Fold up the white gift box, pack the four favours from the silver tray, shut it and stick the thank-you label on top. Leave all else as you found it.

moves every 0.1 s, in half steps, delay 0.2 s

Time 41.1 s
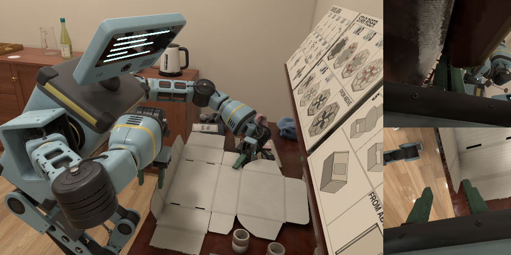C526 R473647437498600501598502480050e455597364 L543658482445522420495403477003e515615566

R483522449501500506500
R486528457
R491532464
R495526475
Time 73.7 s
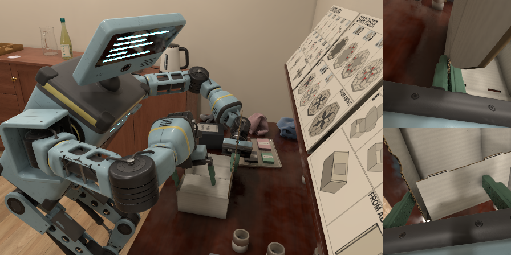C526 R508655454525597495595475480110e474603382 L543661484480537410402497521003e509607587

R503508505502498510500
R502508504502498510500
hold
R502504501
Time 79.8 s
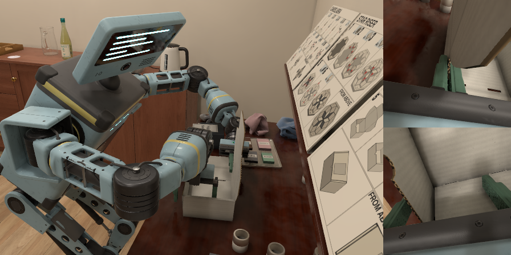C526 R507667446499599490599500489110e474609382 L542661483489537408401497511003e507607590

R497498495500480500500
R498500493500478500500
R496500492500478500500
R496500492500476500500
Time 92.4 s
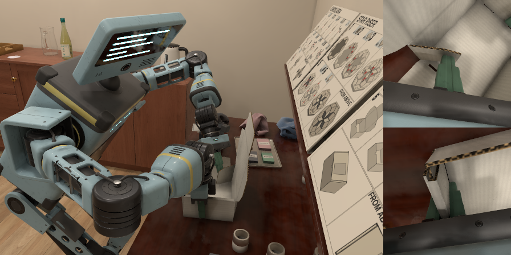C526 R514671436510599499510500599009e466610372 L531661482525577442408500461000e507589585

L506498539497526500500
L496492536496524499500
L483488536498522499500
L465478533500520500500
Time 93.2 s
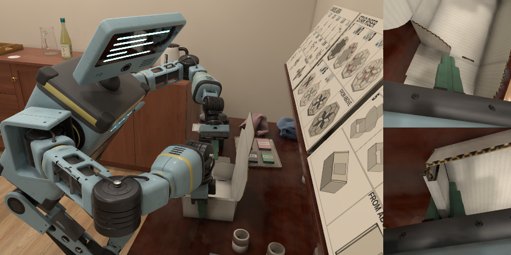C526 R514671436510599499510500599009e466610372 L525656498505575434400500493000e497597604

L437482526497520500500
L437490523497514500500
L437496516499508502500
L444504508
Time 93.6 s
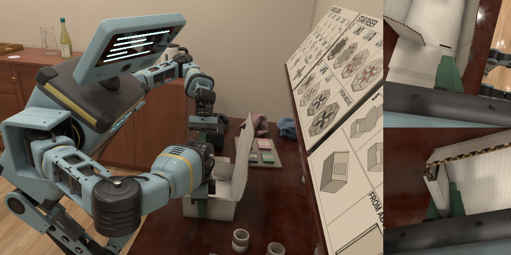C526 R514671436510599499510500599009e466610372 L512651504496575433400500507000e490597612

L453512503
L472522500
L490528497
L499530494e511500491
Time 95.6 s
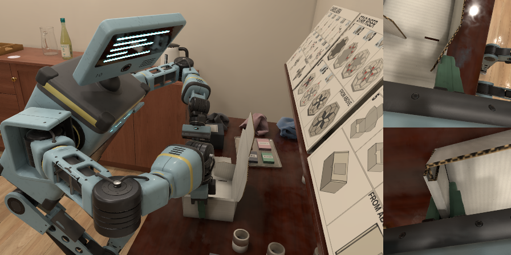C526 R514671436510599499511500599009e466611372 L507661503493574434401500511000e491601611

L530508483503500500500
L530506473
L528506466503500500500
L525502464
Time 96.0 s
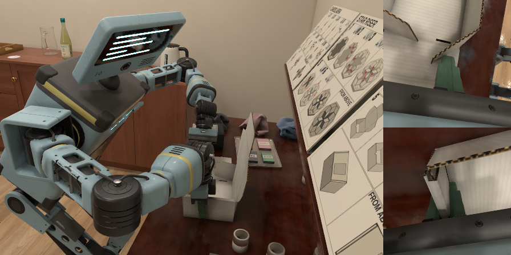C526 R514671436510599499511500599009e466610372 L514664500492576435401500511000e495601607

L521502463501500498500
L518502460501502498500
L515500460500506500500
L508498462500510500500
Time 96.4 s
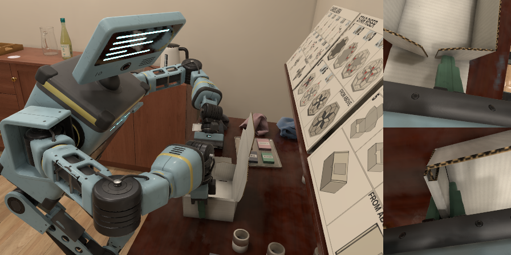C526 R514671436510599499511500599009e466610372 L519665492492577436401500512000e501601599

L500498466500512500500
L492498470500514500500
L487498471498514499500
L484498476498512499500
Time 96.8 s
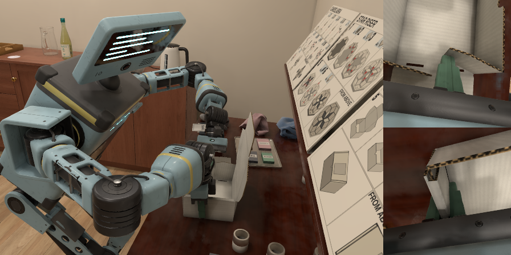C526 R514671436510599499510500599009e466610372 L520664485487577437402499519000e506602591

L481498482500510500500e508496481
L480498483500510500500
L482496485500508500500
L486496491500506500500
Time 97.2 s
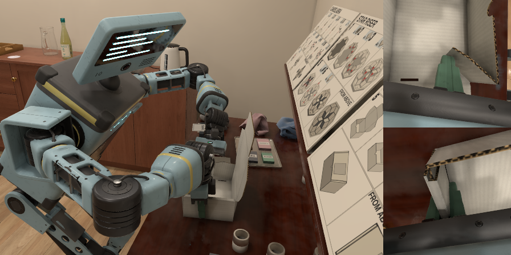C526 R514671436510599499510500599009e466610372 L517664480483577438404500527000e508602586

hold
hold
hold
L497502497
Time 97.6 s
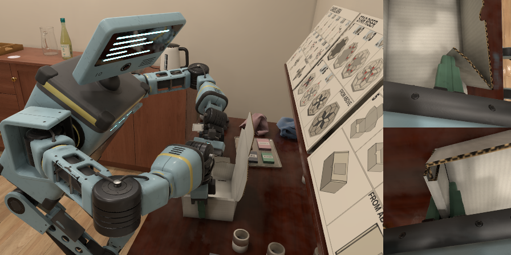C526 R513671436510599499510500600009e466610372 L514663478480577439405500532000e509602585

L491502495
L488502495
L490502497
L494502498
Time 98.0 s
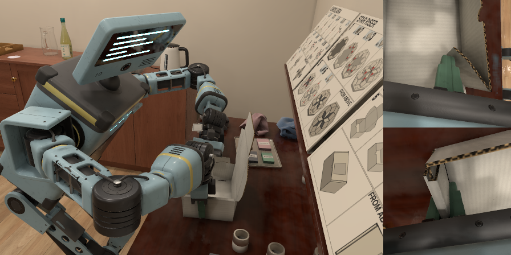C526 R513671436510599499510500600009e466610372 L513664478480577439405500532000e509602584

L497500497
hold
L498500499
hold
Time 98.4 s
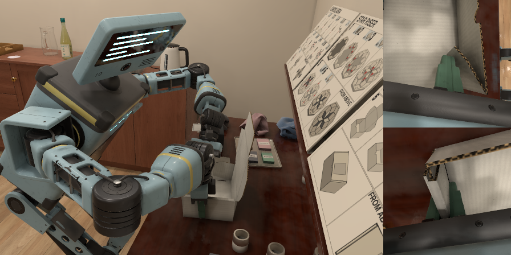C526 R514671436510599499510500600009e466610372 L512664477480577439405500532000e509602584

hold
L506494508500496500500
L513488516500492500500
L515488523500490500500
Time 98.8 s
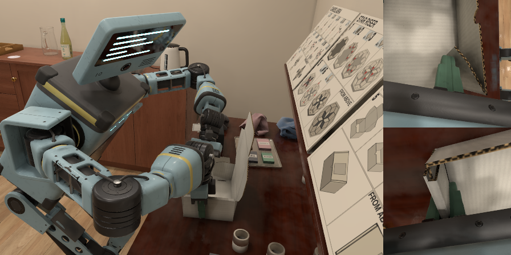C526 R514671436510599499510500600009e466610372 L511664477480577439405500532000e509601584

L514492524499490502500
L515496528499488502500
L514498530500486500500
Re502500501 L507500532500486500500e481484529
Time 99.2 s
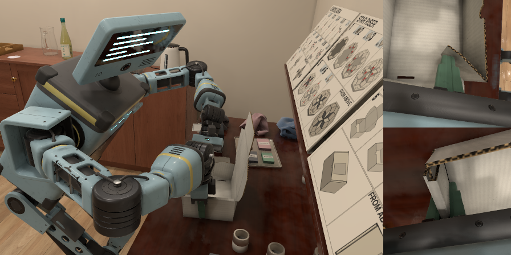C526 R514671436510599499510500600009e466610372 L514662481484576438403500525000e507600589

L503500534500486500500
L496500539502488501500
L494498542502492501500
L498492543
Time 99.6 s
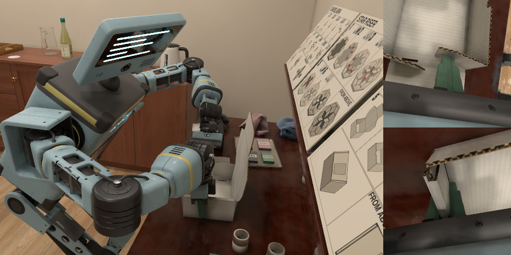C526 R514671436510599499510500600009e466610372 L516661489491576436401500514000e503598595

L507484548501498498500
L516476550501500498500
R500500500503500500500 L519470552503500500500
R500500500506500499500 L522472555
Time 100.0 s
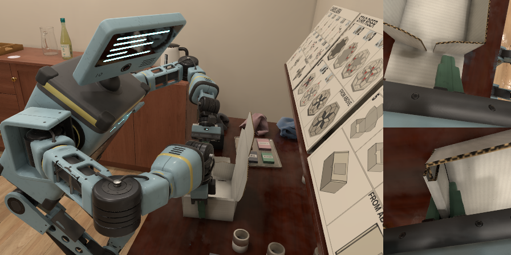C526 R514671436510599499510500599009e466610372 L516659499494577436401500510000e497598604

R501500498508500499500 L521474556503500500500
R501498498510500498500 L518478557e468498528
R501498498511500499500 L516480555504500501500
R500498500511500499500 L515482557
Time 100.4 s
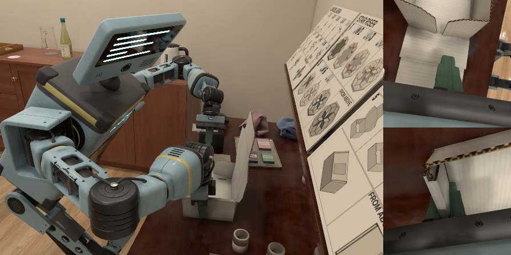C526 R514671436511599503510496599009e465611371 L520653510494578437401500510000e490599612

R500498500513500497500 L516484555503502500500
R498500499514500499500 L517490548503502500500
R500500497514500499500 L518494541503500500500
R500498497513500497500 L514504530
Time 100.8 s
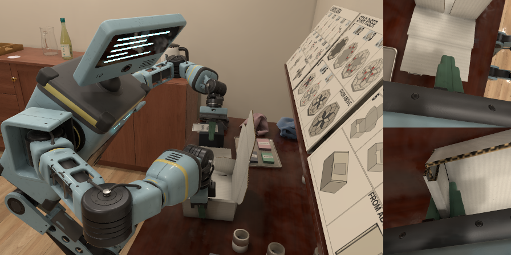C526 R514671436512599512510487599009e462613368 L524649523493579439401500511000e483600618

R498498499511500499500 L512512523
R500500500511500499500 L509516518
R501500498508502499500 L509518518
R500500500506500499500 L509518518
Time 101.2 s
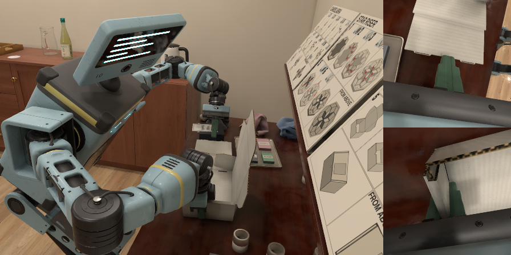C526 R513671435512597521510478597009e458614365 L527650529493580440401500511000e481602620

R499500502504500498500 L507516514
R500500500 L504510508
hold
hold
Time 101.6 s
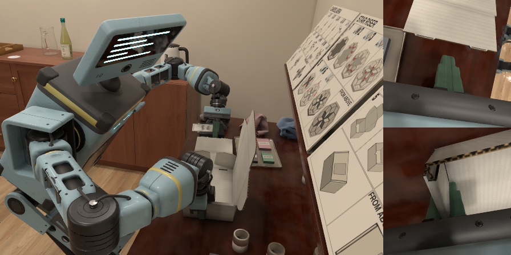C526 R513671435513596524510474596009e456615364 L529654532493580440401500511000e480603621

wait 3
L501498498
hold
L500498500
hold
hold
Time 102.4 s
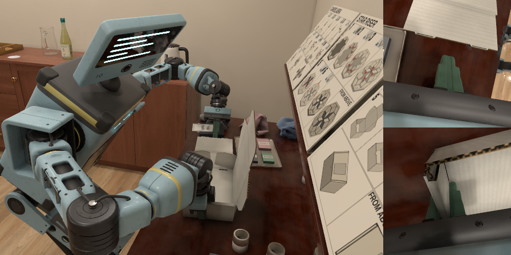C526 R514671435513596524510474596009e456616363 L529654532493580440401500511000e480603621

L496506489
L495510478e512494492
L495514475
L495514478
L495514481
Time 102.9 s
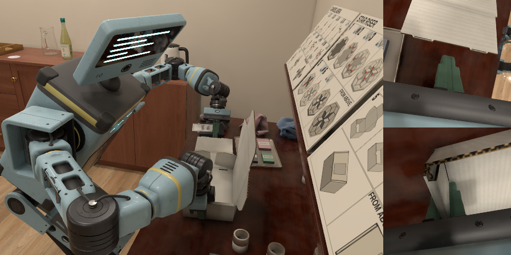C526 R513671435513596524510474596009e456615363 L528654531493580440401500511000e481603621

R500498500500500500500 L498510480
R502498501497500500500 L498504483
R502500501494500501500 L500498487
R500500500492500501500 L501496493
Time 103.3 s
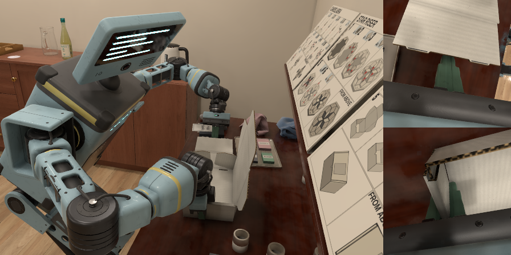C526 R513671435513596524510474596009e456615364 L527657526493580440401500511000e484603618

R500500500490500499500 L499496494
R502500501489500501500 L498498493
R500500503487500503500 L499502492
R500500503486500501500 L499504492
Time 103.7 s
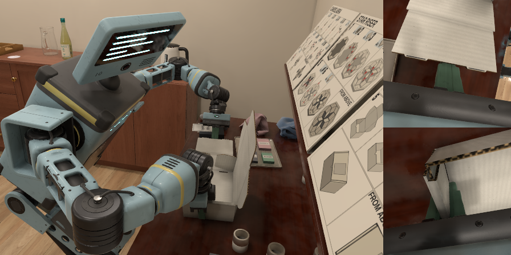C526 R514671435513597518511480597009e458614365 L527657524493580440401500511000e485602617

R500500503486500501500 L499502492
R500500503489498501500 L499500489
R500500500489498501500e509496505 L497498487e506490492
R500500500489500501500e515488513 L499494486
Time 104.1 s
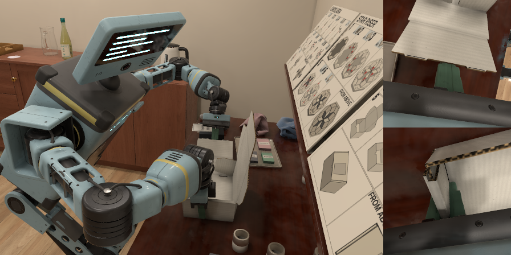C526 R514671435511599508511491599009e463612369 L527657522493580440401500511000e486602617

R500500503492500501500 L499490486
R502500501494500501500 L497486485
L497484482501500498500
R500500500497500500500 L496482476503500500500
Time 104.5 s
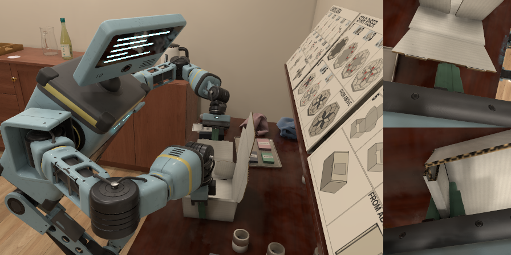C526 R514671435511599501511498599009e465610371 L527656519493580440401500511000e487601615

L498480475503500500500
L498480475503500500500
L498480475506500499500
L498484475506500499500
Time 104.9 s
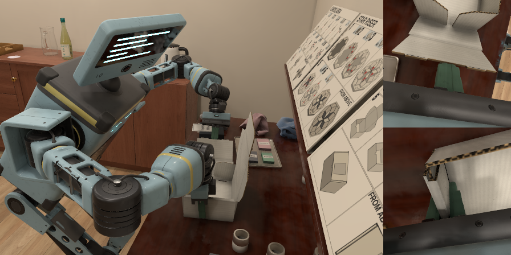C526 R514671435510599499511500599009e466610372 L526652515494581441401500511000e490598612

L498486477506500499500
L498486480506500499500
L497486482506500499500
L497486482506500499500
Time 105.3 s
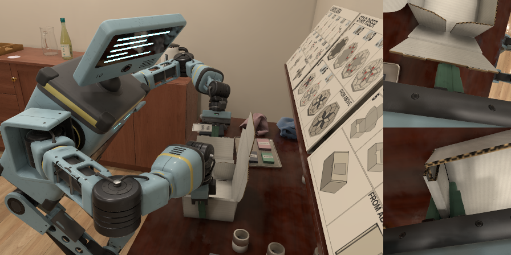C526 R514671436510599500511499599009e466610372 L526649511494583444401500511000e493595608

L497488485506500499500
L499492492
hold
hold
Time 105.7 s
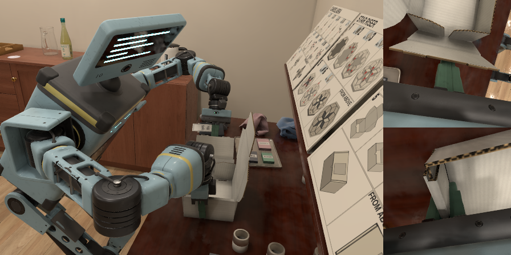C526 R514671436510599500511499599009e466610372 L525646506494586449401500511000e496591604

hold
L499498492501506496500e505490491
L498494483502514491500
L498492480502518488500
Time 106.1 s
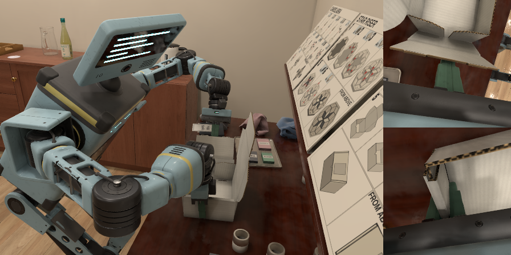C526 R514671436510599499511499599009e466610372 L525645506494586449401500511000e496591604

L500494482501518490500
L498492480501518490500
L495490481502518488500
L495490481502520488500
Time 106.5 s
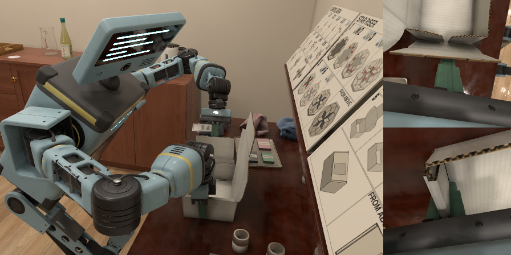C526 R514671436510599499511499599009e466609372 L525644502494587451403507524000e498589600

L495490481502522488500
L497494479503524487500
L498496477504526485500
L498500477506526487500e512488471
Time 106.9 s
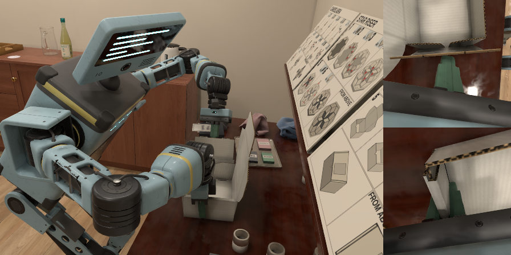C526 R514671436511599500510499599009e466610372 L524642498495588453409515539000e500588596

L500502479506526487500
L501500477506528487500
L502496476506530487500
L501500474506530487500
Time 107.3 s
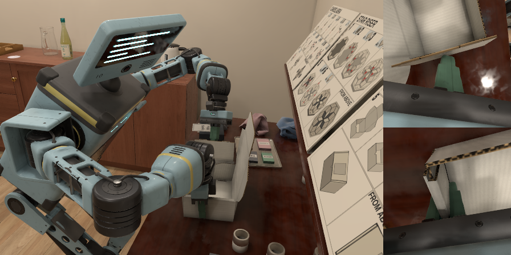C526 R514671436510599499510500599009e466610372 L524641493495591458420522556000e503586590

L501502477507530485500
L500502482507532485500
L500504484507532488500e509492474
L502504486506530490500
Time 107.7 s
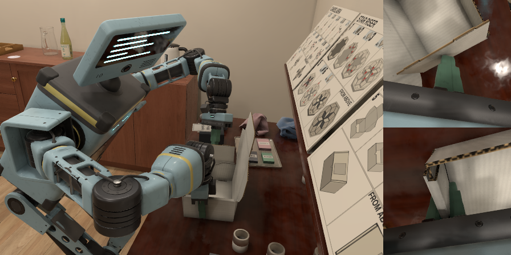C526 R514671436510599499510500599009e466610372 L524641488496593464438526574000e506585583

R502502501 L502504486506530490500
L500504487507530488500
L500502487507530488500
L499502486508528491500
